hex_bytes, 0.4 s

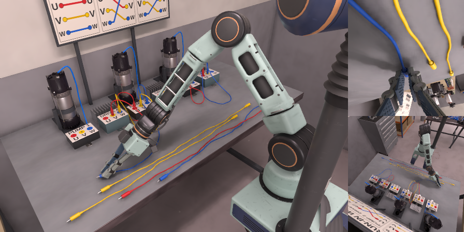R -265 687 675, -68 67 -28, 39 1 -92, 11. Base. Camera 715, -2 56 83, 100 4 0

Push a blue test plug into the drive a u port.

6876E24FF7CE9674A0FFF800800800
